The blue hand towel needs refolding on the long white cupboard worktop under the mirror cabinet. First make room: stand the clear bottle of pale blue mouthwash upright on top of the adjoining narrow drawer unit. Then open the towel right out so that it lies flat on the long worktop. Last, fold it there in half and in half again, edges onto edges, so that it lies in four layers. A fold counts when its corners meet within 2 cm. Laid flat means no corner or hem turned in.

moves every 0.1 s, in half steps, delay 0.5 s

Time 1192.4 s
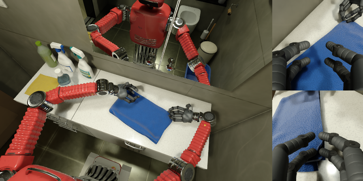C560 R572721335420549534553530579006t518488645i518510645m482511645r482490645e568695250 L511699356577562516520500402029t518522647i518478646m482478646r482522646e386674328

Rr500499500
hold
Ri500501500
R499496498498500501500r500500499
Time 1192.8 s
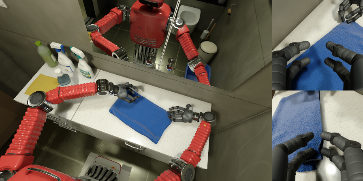C560 R572721335420549534553530579012t518486647i518513646m482514646r482485647e568695250 L511699356577562516520500402029t518522647i518478646m482478646r482522646e386674328

R499496498496500505500t500499500i500501500m500501500
R499494498492500506500i500502500m500502500
R500494500491500505500i500501500m500501500
R499494498496500502500t500498500i500502500m500502500r500498500
R497496495505500497500t500499500i500501500m500501500r500499500
R497498490508500494500t500498500i500502500m500502500r500498500
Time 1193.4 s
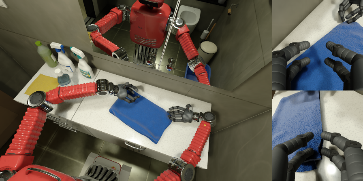C560 R572721335420549534553531579013t518486647i518514647m482514646r482484647e568695251 L511699356577562516520500402029t518522647i518478646m482478646r482522646e386674328

R496496493512500492500i500501500r500499500
R495496496512500494500
R497498495512500494500r500500501
R499498494512500492500t500501500
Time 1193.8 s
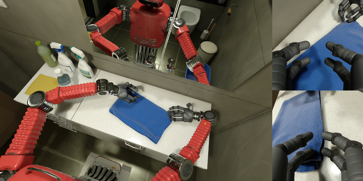C560 R572721335418548532552536578015t518485647i518515647m482515647r482484646e565692255 L511699356577562516520500402029t518522647i518478646m482478646r482522646e386674328

R497496495512500492500i500499500m500499500
R497496495509500495500t500502499i500497499m500497499r500503499
R497496495507500496500t500506498i500492497m500492497r500508497
R497496495507500496500t500502500i500498500m500498500r500502500
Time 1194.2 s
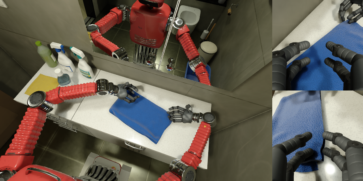C560 R571721334421550535553529580019t518483647i518517647m482517647r482483646e569697247 L511699356577562516520500402029t518522647i518478646m482478646r482522646e386674328

R497494495507500496500t500503499i500496499m500496499r500505499
R497496495505500497500t500498501i500503501m500503501r500498501
R495496496505500497500t500501501i500499501m500499501r500501501
Rt500502500i500496499m500496499r500504499
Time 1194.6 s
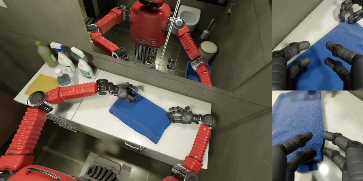C560 R571721334423551539554519582017t518484647i518516646m482517646r482484647e572700242 L511699356577562516520500402029t518522647i518478646m482478646r482522646e386674328

R498496496t500500501i500501501m500501501r500499501
R498498496t500502500i500499500m500499500r500502500
R498498496498500501500t500504500i500497501m500497501r500503501
Rt500505500
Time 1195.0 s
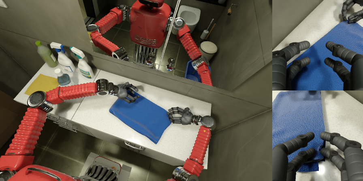C560 R570720333425551542555514583009t518487646i518512645m482513645r482488646e573701238 L511699356577562516520500402029t518522647i518478646m482478646r482522646e386674328

R498496496t500505500i500496500m500496500r500504500
R498496496498500501500t500505500i500495500m500495500r500505500
Rt500505500i500495500m500494500r500506500
Rt500505500i500495500m500493499r500506499
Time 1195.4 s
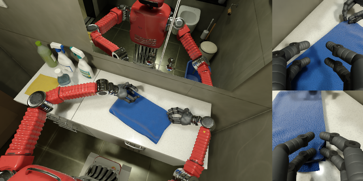C560 R570720333425551542555512583009t518487647i518512646m482513646r482489646e573702237 L511699356577562516520500402029t518522647i518478646m482478646r482522646e386674328

Rt500506499i500493499m500492498r500508498
Rt500504498i500494498m500492497r500508497
Rt500513493i500481490m500480490r500521490
Rt500522487i500468480m500467480r500533480
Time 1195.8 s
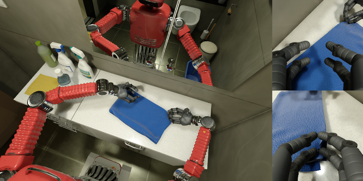C560 R570720332425551542555513583000t518493647i518508647m482510647r482492647e573702237 L511699356577562516520500402029t518522647i518478646m482478646r482522646e386674328

Rt500528482i500462472m500460472r500540471
Rt500527483i500462473r500539472
Rm500464475r500535474
Rm500464475
hold
R498494496
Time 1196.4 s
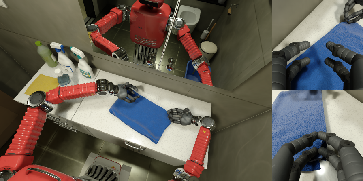C560 R570720332425551541555514583000t518496647i518506648m482508648r482494648e573701237 L511699356577562516520500402029t518522647i518478646m482478646r482522646e386674328

R498488496
R497484495
R497484495
R496486493
R495486491
R495488491
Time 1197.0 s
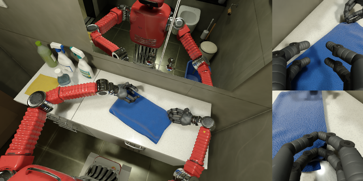C560 R569720332425551541555514583000t518497647i518506647m482506647r482496647e573701237 L511699356577562516520500402029t518522647i518478646m482478646r482522646e386674328

R496492493
hold
R499496498
Rt500503498i500492497m500492497r500506497
